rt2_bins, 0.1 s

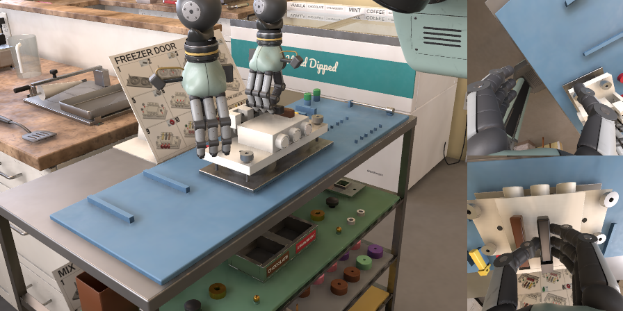R 497 -8 157, -2 8 -100, 0 100 8, 11, tips 0 -15 144, 23 14 146, 0 14 146, -23 14 146. L 403 301 203, 0 0 -100, 82 -58 1, 98, tips 0 59 145, 23 -58 147, 0 -57 147, -23 -58 147. Base. Camera -231 930 566, 61 -67 -42, -75 -66 -4

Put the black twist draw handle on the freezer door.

0 128 128 127 128 128 128 255 128 128 128 128 128 128 128 127 128 128 128 128 128 128 128 128 128 128 55 128 128 128 128 128 128 128 128 128 128 128 128 128 128 128
